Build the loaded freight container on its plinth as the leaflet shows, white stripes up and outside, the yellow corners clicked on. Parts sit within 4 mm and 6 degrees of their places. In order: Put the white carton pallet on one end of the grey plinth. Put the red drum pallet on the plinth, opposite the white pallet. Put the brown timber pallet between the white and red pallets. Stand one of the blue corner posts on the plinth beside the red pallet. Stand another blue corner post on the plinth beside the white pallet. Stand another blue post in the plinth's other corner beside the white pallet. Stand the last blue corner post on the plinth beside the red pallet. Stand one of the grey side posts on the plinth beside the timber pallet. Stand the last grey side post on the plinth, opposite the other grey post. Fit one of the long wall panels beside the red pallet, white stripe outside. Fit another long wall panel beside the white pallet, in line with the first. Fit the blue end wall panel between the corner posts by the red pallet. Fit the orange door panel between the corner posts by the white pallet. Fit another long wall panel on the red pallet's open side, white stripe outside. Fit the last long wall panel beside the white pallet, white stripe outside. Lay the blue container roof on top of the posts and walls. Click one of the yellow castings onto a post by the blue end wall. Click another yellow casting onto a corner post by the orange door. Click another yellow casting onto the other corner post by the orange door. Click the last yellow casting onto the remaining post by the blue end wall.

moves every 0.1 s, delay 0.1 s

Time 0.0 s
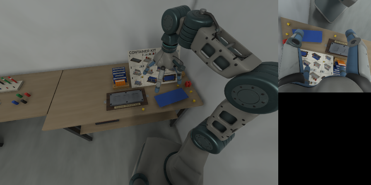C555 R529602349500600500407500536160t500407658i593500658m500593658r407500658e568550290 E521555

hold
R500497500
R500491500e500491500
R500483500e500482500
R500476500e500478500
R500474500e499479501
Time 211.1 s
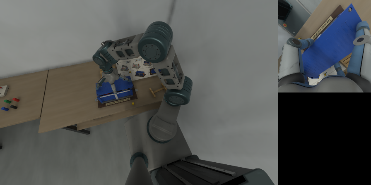C562 R454660351501600500473500596098t500442657i618500643m500559658r385500646e513558328 E483562

R498507501
Rt500513498i493500505
R501500500
hold
R501501500501501501500
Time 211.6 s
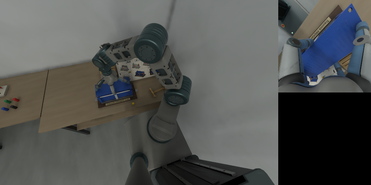C562 R453663351500600500473500596098t500442657i617500644m500559658r387500647e510560329 E483562

R501503500502501501500
R501504500502500500500
R500504500
R500505500501500500500
R500505500
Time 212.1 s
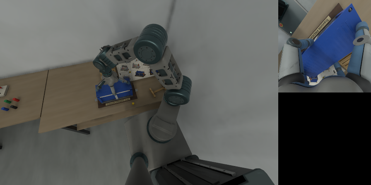C562 R453665351500600503473498596098t500442657i617500644m500559658r387500647e510560328 E483562

R501504500
R500504500
R500504500
R500504500
R501504500
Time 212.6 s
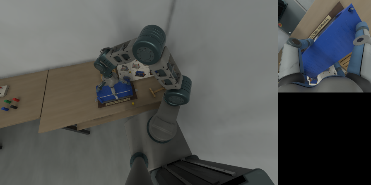C562 R453668351500600503474497596098t500442657i616500644m500559658r386500647e508561328 E483562

R500499500i493500505
hold
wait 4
R501500500t500511499i495500503m500481497r502500502
Rt500505500i498500502m500492500r501500501
Rt500499500i500500501m500501500r501500500
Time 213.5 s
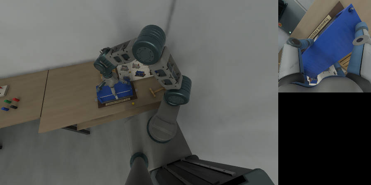C562 R453668351500600503473497596098t500442657i616500645m500559658r387500647e508561328 E483562

Rt500497500i500500501m500503500
Rt500496500i501500499m500504500
Rt500490500i502500498m500509500r498500498
R500501500i503500497m500507500
Rt500495500i505500496m500504500r490500491
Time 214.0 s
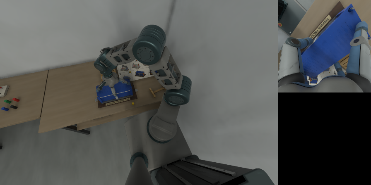C562 R453668351500600503473497596113t500434658i618500644m500566658r386500646e508561328 E483562

Ri505500495
Rr491500492
R500499500r496500497
R500493500i501500499r499500499
R500485499i501500499
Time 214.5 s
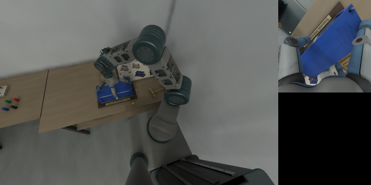C562 R453668351500600503473497596118t500431658i623500639m500568658r375500637e508561328 E483562

R500480499
R500481499
R500488500
R500495500
hold
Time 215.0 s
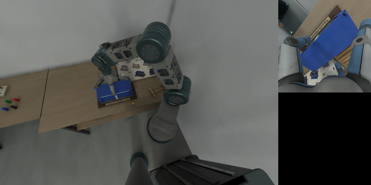C562 R453660351499600503473497596118t500431658i624500638m500568658r376500638e512558327 E483562

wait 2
Rt500498500i497500502m500503500r503500502
Rt500490501i489500509m500510501r511500509
Rt500485502i478500515m500519501r522500516
Rt500480500i474500516m500521500r526500517
Rt500487499i479500511m500516498r521500511
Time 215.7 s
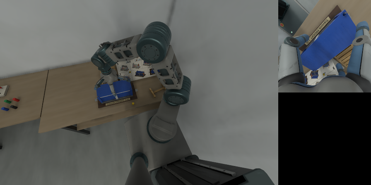C562 R453659351500600503473497596137t500422659i614500646m500578659r386500646e512558327 E483562

Rt500491499r512500506
Ri495500502m500503499r505500502
hold
Rt500503499i495500500m500496500r504500500
R502498499t500512499i487500500m500488500r513500500
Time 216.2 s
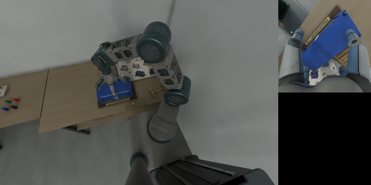C562 R453659351500600503473497596160t500406658i593500657m500594657r406500657e512558327 E483562

R504496498500501500500m500488500
R507494497500502500500t500511500i488500500m500489500r511500500
R508494495500502500500t500512500i488500500m500489500r511500500
R510494493499502500500t500512500i488500500m500489500r511500500
R513494492499503500500t500512500i488500500m500489500r511500500
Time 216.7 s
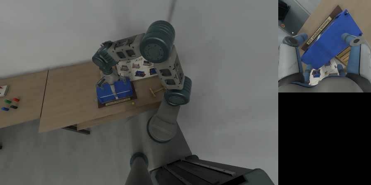C562 R456657349500600503476497597136t500423658i577500657m500578658r422500658e515557326 E483562

R516494492500504500500t500512500i488500500m500489500r511500500
R518496490500505499500t500512500i488500500m500489500r511500500
R519497489499506499500t500512500i488500500m500489500r511500500
R520498488499506500500t500512500i488500500m500489500r511500500
R521499488499506500500t500512500i488500500m500489500r511500500
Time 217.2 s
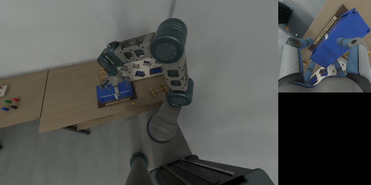C562 R464655344500600502483498599100t500442658i559500658m500562658r438500658e523553322 E483562

R521499488499506500500t500512500i488500500m500488500r512500500
R520501489500507500500t500512500i488500500m500488500r512500500
R520502489500507500500t500512500i488500500m500487500r512500500
R520504489499507499500t500512500i488500500m500487500r513500500
R519506489499507499500t500512500i488500500m500487500r513500500
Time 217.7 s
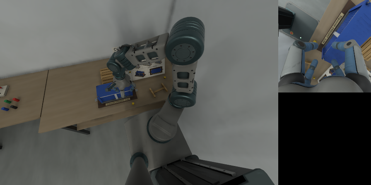C562 R475655338500600502496498600064t500461658i542500658m500545658r455500658e533550317 E483562

R516509490499506500500t500513500i487500500m500487500r513500500
R514511491499506500500t500506500i488500500m500487500r513500500
R512514493499505500500t500505500i494500500m500494500r506500500
R509516495500505500500i496500500m500494500r506500500
R507518496500505500500t500503499i496500498m500496498r504500498
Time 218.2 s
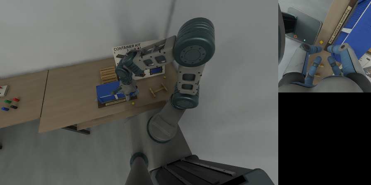C562 R484660333500600501507499600032t500476658i525500658m500526658r473500658e537550315 E483562

R506519497499505500500t500501500i498500500m500497500r504500500
R505519498499505500500m500498500r502500500
R504519498500504500500t500499500
R503517498500503500500
R502515499500503501500
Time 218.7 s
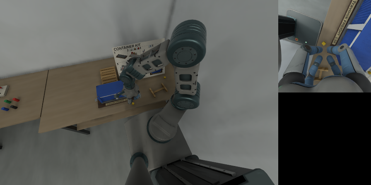C562 R487671331501600500516500599026t500478658i523500658m500523658r477500658e532552316 E483562

R502513499e495506500
R501510499500502500500
R500507500
R500506500
R501504500
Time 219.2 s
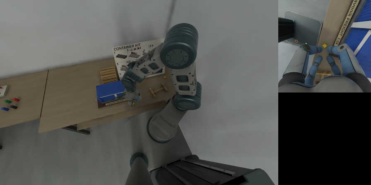C562 R487677331500600500520500598026t500477657i523500658m500522658r477500658e529554317 E483562

hold
hold
R500510500
R500521500
R500528500
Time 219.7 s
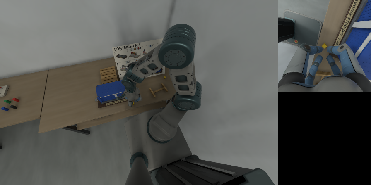C562 R488680331500600500520500598026t500477657i523500658m500522658r477500658e527555318 E483562

R499529500
R500525500500499501500
R500519500
R501510500
hold
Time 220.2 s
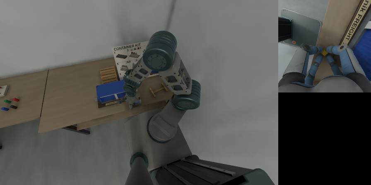C562 R488693331500600500519500598026t500477657i523500658m500522658r477500658e516562322 E483562

hold
R500500500
Rt500505500i494500500m500494500r505500500
hold
Rt500505500i494500500m500494500r506500500
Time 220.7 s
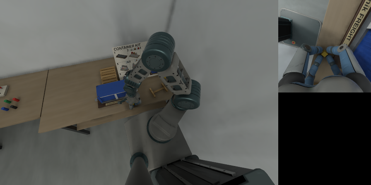C562 R488694331500600500519500598021t500480657i520500658m500520658r479500658e516563322 E483562

Rt500505500i494500500m500494500r506500500
Rt500505500i494500500m500494500r506500500
Rt500501500i498500499m500498499r502500499
Rt500504497i492500495m500491495r508500495
Rt500509494i485500491m500485491r515500491
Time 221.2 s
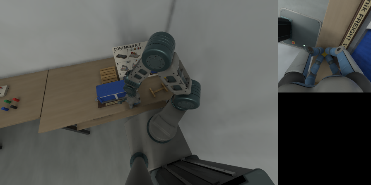C562 R488694331500600500519500598013t500483658i516500659m500516659r483500658e516563322 E483562

Rt500512493i481500489m500481489r519500489
Rt500511494r518500490
hold
Rt500510495
hold
R499498500t500513493i479500487m500479487r521500488
R496490498t500520488i468500478m500468478r531500479
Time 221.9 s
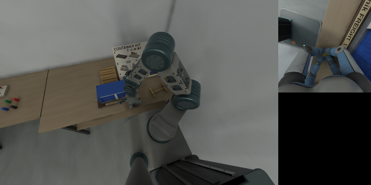C562 R488694331500600500519500598010t500485656i514500657m500514657r485500657e516563322 E483562

R491480495t500521487i466500476m500466475r534500476
R478475488t500521487
R464475481i466500476
R455475477500499500500e492497488
R452474477500496499500
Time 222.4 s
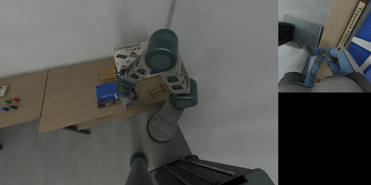C562 R476683324500600500519500598009t500485656i514500657m500514657r485500657e517559318 E483562

R450473483500491500500
R447473492500487500500
R448472504500484500500
R450472513500483500500
R452474521500483500500
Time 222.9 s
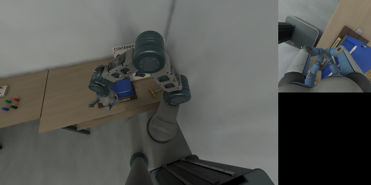C562 R449668320500600500498500600009t500485656i514500657m500514657r485500657e507559317 E483562

R454476526500484500500
R461481525500487500500
R469488520500491501500
R480500512500495501500
R490509506
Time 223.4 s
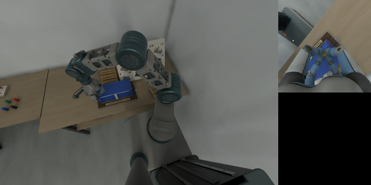C562 R428658332500600499475501597009t500485656i514500657m500514657r485500657e494563323 E483562

R497508502
hold
hold
hold
R500501500
R500502499500499500500
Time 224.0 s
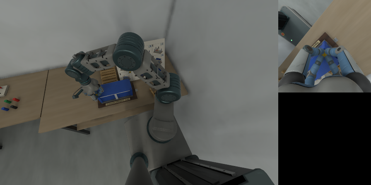C562 R427661333500600499474500597009t500485656i514500657m500514657r485500657e491565324 E483562

R500504499
R500505499
R500505499
R500504500
R500504500
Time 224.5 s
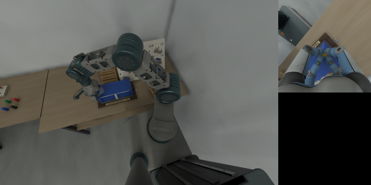C562 R427663332500600499473501596009t500485656i514500657m500514657r485500657e491565324 E483562

R500505500
R501505500
R501505500
R501506500
R500500500500500500500
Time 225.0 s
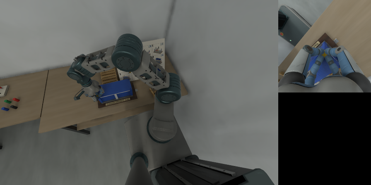C562 R426665333500600500473500596009t500485656i514500657m500514657r485500657e490566324 E483562

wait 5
Rt500519489i468500477m500467476r532500477
Rt500509495i483500490m500483490r517500490
Rt500499500i501500500m500501500r499500500
Rt500498500i502500500m500502500r498500500
Rt500496500i504500500m500504500r496500500
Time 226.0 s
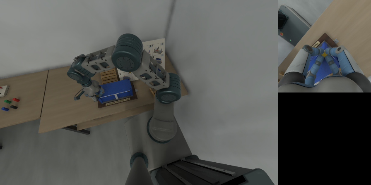C562 R426664332499600500473500596013t500483656i516500657m500516657r483500657e490566324 E483562

R501501500t500496500i504500500m500504500r496500500
hold
Rt500500499i502500500m500503500r497500500
Rt500501500m500503500r497500500
Rt500501500
R500500500
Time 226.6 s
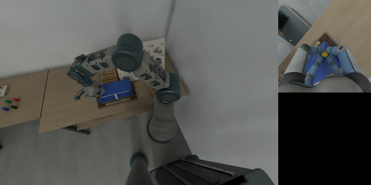C562 R427665332500600500473500596020t500480656i520500657m500519657r480500656e490566324 E483562

R500493500
R501482501500499499500
R510479505t500499501i502500500m500502501
R523484511500499500500t500498501r499500501
R538491518500498500500t500498501i502500500
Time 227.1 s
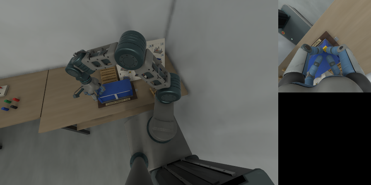C562 R432658335500600500472500596023t500480657i521500657m500521657r478500657e496562324 E483562

R550496524500496500500t500498500
R557499527500495500500i501500500
R559499529500495500500t500499500
R559499529500495499500
R559500528500494499500
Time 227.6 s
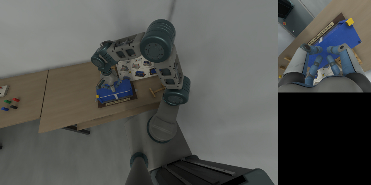C562 R461656349499600500464500593025t500478657i522500657m500522658r477500658e519555326 E483562

R559500528500494499500
R559499528500494499500
R558499529500494499500
R558500528500493499500
R559500528500493499500
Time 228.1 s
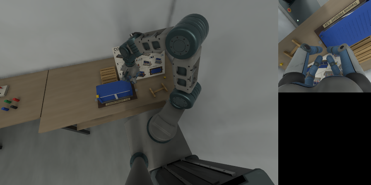C562 R492656364500600500452500588025t500478657i522500657m500522658r477500658e538551325 E483562

R559501528500493499500e527501498
R558504528500494499500e524505501
R558507528500494500500
R557512528500494500500
R556517528501494499500
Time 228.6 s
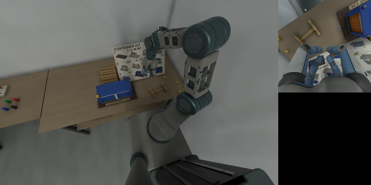C562 R521659378500600499443500582025t500478657i522500657m500522658r477500658e549553325 E483562

R555520527501494499500
R555522526501495500500
R553524525500496500500
R549524524500496499500
R537523518501497499500
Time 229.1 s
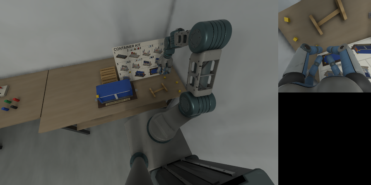C562 R550670392500600499435501576025t500478657i522500657m500522658r477500658e558558336 E483562

R521521510
R508515504
R501506502
hold
hold
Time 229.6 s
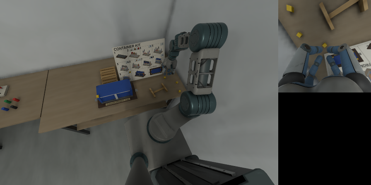C562 R559678396500600500434500575025t500478657i522500657m500522658r477500658e562564342 E483562

hold
hold
R500511499
R500522499e501513508
R500529499
R501530499
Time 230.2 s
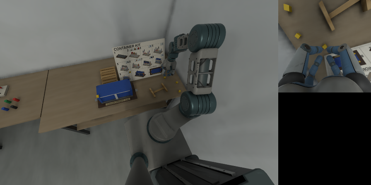C562 R559683395501600500434500575025t500478657i522500657m500522658r477500658e562567344 E483562

R500526499
R500520500
R500511499
hold
hold
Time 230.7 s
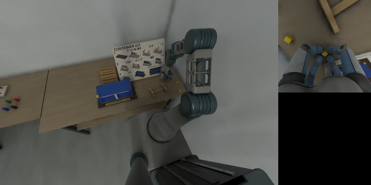C562 R559695395500600500434500575025t500478657i522500657m500522657r477500658e562573350 E483562

R500500500
Rt500504500i495500500m500495500r505500500
hold
Rt500504500i495500500m500495500r505500500
Rt500504500i495500500m500495500r505500500
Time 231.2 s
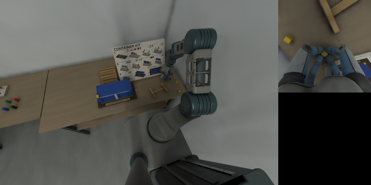C562 R559695395500600500434500575018t500481657i519500657m500518658r481500658e562573350 E483562

Rt500504500i495500500m500495500r505500500
Rt500505500i495500500m500495500r506500500
Rt500502498i495500497m500495497r505500497
Rt500506496i489500493m500488493r512500493
Rt500511493i482500489m500482489r518500489
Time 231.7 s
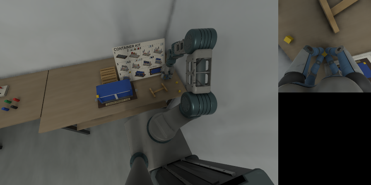C562 R559694395500600500434500575012t500484657i516500658m500515658r484500658e562573350 E483562

hold
hold
hold
R496490499500501501500t500516491i474500483m500475483r526500483
R489480497500502501500t500521487i467500476m500467476r533500476
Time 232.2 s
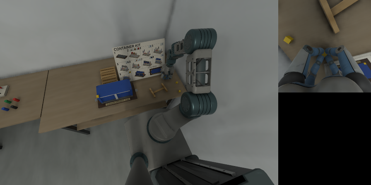C562 R558693395500600500434500575010t500485656i515500657m500514657r486500657e562572349 E483562

R474475492500504500500
R460476487500505499500
R451477485500507500500m500467476r533500476
R447477484499508500500
R445477483499509500500
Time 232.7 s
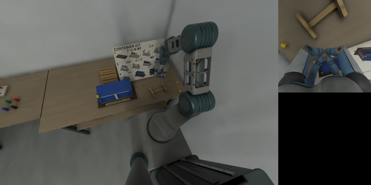C562 R540682389500600501442499581009t500485656i514500656m500514657r486500657e554564343 E483562

R445478483499510500500e478489484
R445478483499510500500
R446477483499510500500
R445477483500510501500
R445477483500510501500
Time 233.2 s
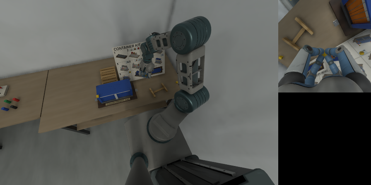C562 R511669380501600500458500591009t500485656i514500656m500514657r486500657e542557335 E483562

R447477483499509500500
R447479484499508500500
R453483486500506500500
R462490488500504500500
R476501492500503500500
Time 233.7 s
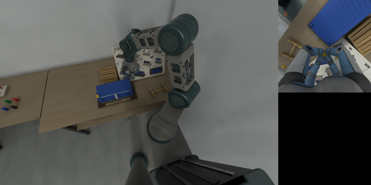C562 R484658372501600500471500596009t500485656i514500656m500514657r486500657e530554332 E483562

R488509497
R497508499
R500503500
hold
hold
R500501500
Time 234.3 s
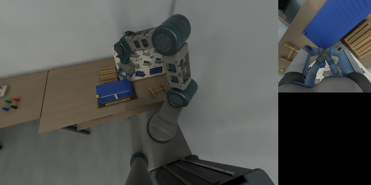C562 R479660370500600500473500596009t500485656i514500656m500514657r486500657e525555333 E483562

R500503499
R500505498499499500500
R500505499e501505501
R500505500
R500505500
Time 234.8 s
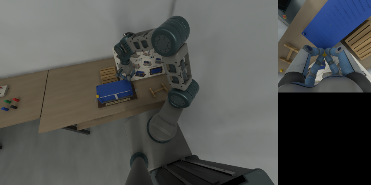C562 R479663370501600499472501596009t500485656i514500656m500514657r486500657e525557333 E483562

R499505500
R500505500
R501505500
R501505500
R500505500
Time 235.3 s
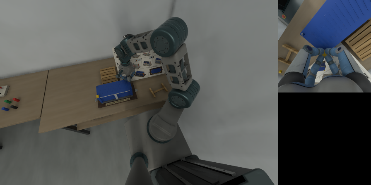C562 R478665370500600499472501596009t500485656i514500656m500514657r486500657e524558334 E483562

R500500500500500500500
Rt500520488m500467475r534500475
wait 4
Rt500516491i473500482m500472481r528500481
Rt500506497i489500494m500489494r511500494
Rt500499500i501500500m500501500r499500500
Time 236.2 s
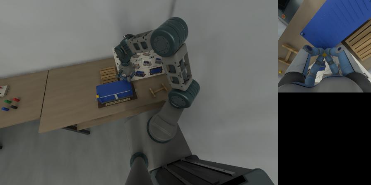C562 R478665370500600500472500596009t500485656i514500656m500514657r486500657e525558334 E483562

Rt500497500i503500500m500503500r497500500
Rt500496500i504500500m500504500r496500500
hold
Ri503500500
Rt500501500
